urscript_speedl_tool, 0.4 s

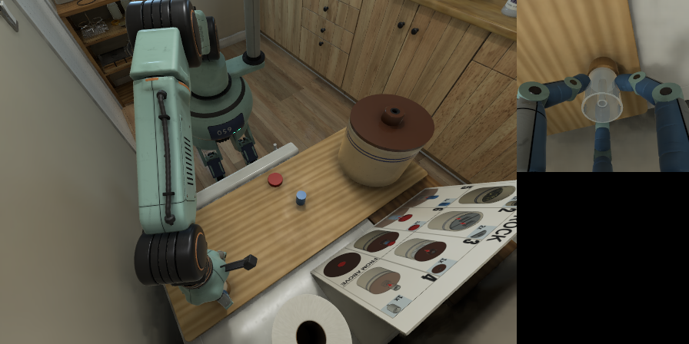R -137 570 90, 0 100 0, -30 0 -96, 32, tips 0 -24 146, 20 12 146, -21 11 146. Base. Camera 647, -6 83 56, 100 8 0

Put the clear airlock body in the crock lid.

speedl(in_tool([-0.002, 0.001, -0.016, 0.00, 0.00, 0.00]), a=5)
rq_move(224)
set_thumb([0.000, 0.000, 0.000])
set_index([0.000, 0.000, 0.000])
set_middle([0.000, 0.000, 0.000])
set_base([0.000, 0.000, 0.000])
